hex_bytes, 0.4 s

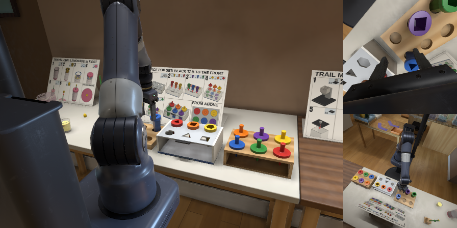R -132 462 961, 1 100 0, -70 0 71, 66. Base. Camera 596, -3 43 90, 100 6 0

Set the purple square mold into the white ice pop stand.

A0AA8D81C817802ABC674800800800
